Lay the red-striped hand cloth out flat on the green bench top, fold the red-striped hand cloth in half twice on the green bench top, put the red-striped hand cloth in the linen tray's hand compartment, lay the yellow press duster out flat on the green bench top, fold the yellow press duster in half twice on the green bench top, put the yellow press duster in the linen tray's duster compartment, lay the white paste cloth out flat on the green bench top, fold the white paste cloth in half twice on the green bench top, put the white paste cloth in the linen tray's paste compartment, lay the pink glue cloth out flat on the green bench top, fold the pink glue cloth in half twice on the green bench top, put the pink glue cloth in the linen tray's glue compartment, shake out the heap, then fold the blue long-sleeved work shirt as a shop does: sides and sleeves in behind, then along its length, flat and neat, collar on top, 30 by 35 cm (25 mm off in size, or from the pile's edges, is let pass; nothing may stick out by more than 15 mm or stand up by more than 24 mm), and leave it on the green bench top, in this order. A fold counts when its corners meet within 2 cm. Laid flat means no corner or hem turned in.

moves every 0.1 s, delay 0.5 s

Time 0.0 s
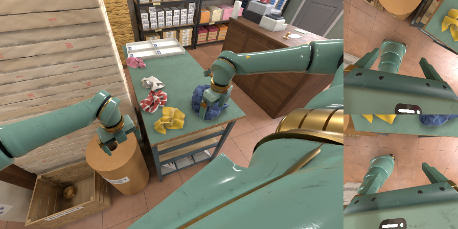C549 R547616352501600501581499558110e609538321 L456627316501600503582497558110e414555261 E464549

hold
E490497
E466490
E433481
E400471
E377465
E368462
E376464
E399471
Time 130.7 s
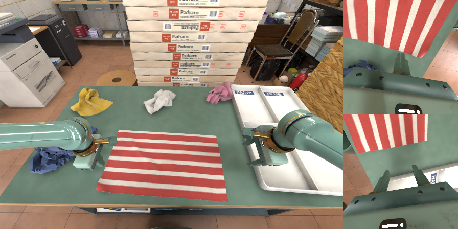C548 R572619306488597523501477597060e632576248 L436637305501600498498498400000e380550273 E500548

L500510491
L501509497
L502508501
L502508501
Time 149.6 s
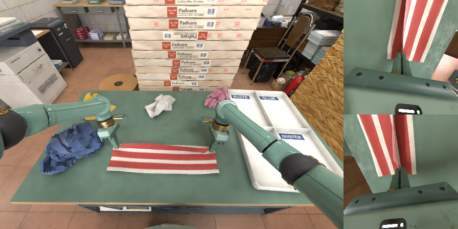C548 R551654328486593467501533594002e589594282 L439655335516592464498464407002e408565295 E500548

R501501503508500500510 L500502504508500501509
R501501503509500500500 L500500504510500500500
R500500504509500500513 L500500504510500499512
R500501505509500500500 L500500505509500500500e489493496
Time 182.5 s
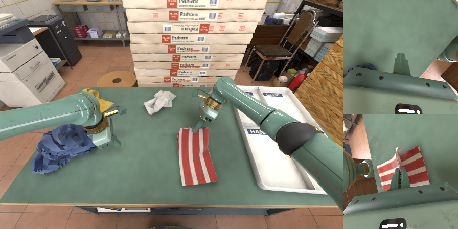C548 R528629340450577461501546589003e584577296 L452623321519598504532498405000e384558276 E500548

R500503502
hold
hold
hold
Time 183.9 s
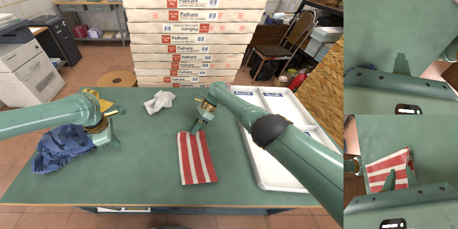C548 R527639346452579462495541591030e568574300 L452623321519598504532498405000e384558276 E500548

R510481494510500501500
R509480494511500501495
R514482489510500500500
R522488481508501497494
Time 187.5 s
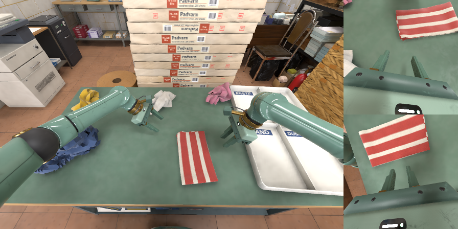C548 R557625324465594501501499600030e623574269 L492634354567574492472515405060e421579293 E500548

L500499500
hold
hold
R498501499500500499513 L501499499
R487507496500499495500
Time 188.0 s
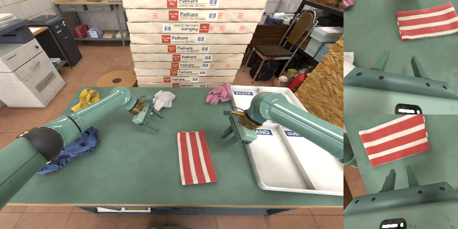C548 R557625324465594501501499600030e623575269 L493634355568573492472516406060e422580293 E500548

R474513493500498491525
R468516492501498488500 L499500500
R467516492501497488513
R468516493501497488500
R468517493501497488512
R468517493501497488500
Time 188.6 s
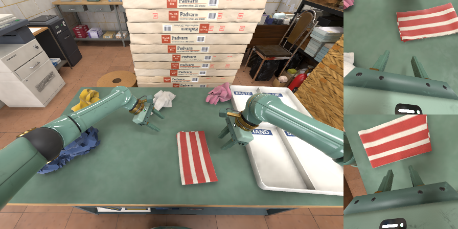C548 R553627323469595501500499600054e621575271 L493634355568573492472517406060e421580293 E500548

R470516492500498489500
R481515494500499493500
R493515497
R500515499
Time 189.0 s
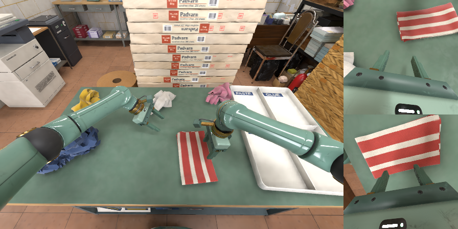C548 R539635320487599501496499600079e610580280 L493634355568573492472516406060e421580293 E500548

R501515499
R500515500
R501514499
R505508495
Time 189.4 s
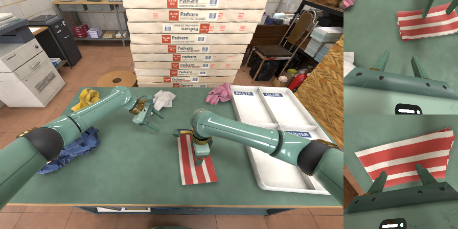C548 R529642317500600501493499600080e596584287 L493634355568573492472516406060e422580293 E500548

R511503491500501500500
R515503488
R516503488500501500500
R516503488
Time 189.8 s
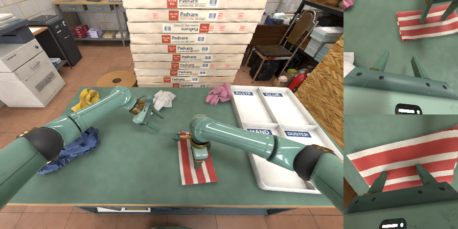C548 R529648317499600501493499600080e594587285 L493634355568573492472516406060e422580293 E500548

R516503488500501499500
R515503488499502499500
R515503488
R516503488
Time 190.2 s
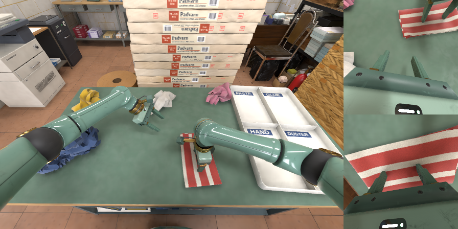C548 R533649314499600501494499600080e598587283 L493634355568573492472516406060e422580293 E500548

R516502489500501500500
R516502489
R515502488500501499500
R515502488500501499500
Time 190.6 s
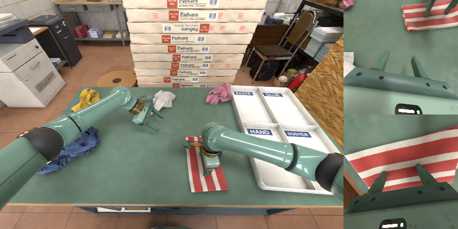C548 R539649310499600501496499600080e604587279 L493634355568573492472516406060e422580293 E500548

R515502488
R515502487499501500500
R514502487499501500500
R515502488500501500500
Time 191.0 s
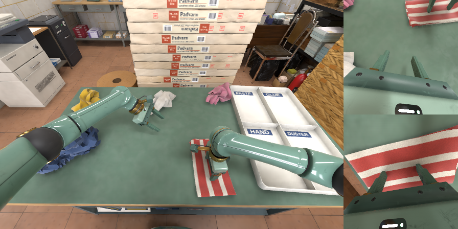C548 R545649305499600502497498600080e611585274 L493634355568573492472516406060e422580293 E500548

R515502488500501499500
R515503487
R515503487499501500500
R516503487500502500500
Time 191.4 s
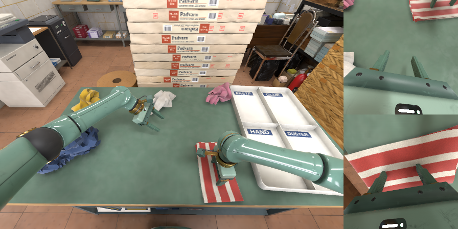C548 R551649300499600501499499600080e617583270 L493634355568573492472516406060e422580293 E500548

R515502488
R510495491
R504487496
R501480499
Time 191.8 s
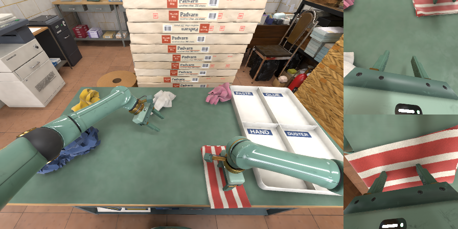C548 R557649296499600501500499600080e622581265 L493634355568573492472517406060e422580293 E500548

R500480500
R500487500
hold
hold
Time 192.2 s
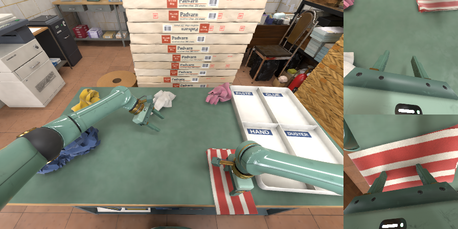C548 R561648292499600501502499600080e625579262 L493634355568573492472516406060e421580293 E500548

hold
hold
Re498498499 L500501500e505496500
R500501500e497495497 Le509492499
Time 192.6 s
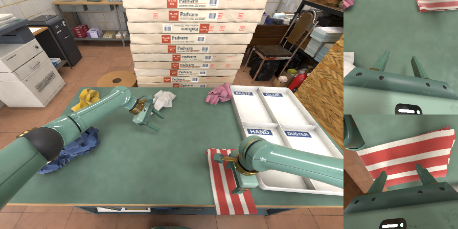C548 R561641292499600502501498600080e626576263 L493634355568573492472516406060e422580293 E500548

Re496493496 Le512489498
Re495491496 Le513488497
R499499499500500500500e495490496 L500500499e515487497
Re495490496 Le515486498
Re496491496 Le513487499
Re497493497 L500499499e511490499
